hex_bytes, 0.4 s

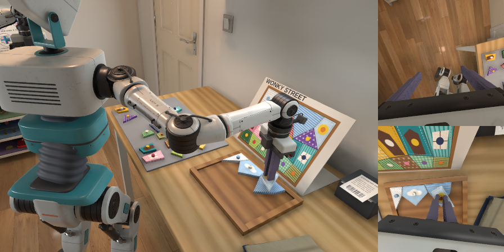R 269 594 668, 0 100 0, 26 0 -96, 12. L -687 406 1159, 0 100 0, 93 0 37, 128. Base. Camera 1451, 0 52 86, 100 0 0

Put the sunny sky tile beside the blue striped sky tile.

8C0A1E8847F8808BC5FFF800800800800800800000800800800
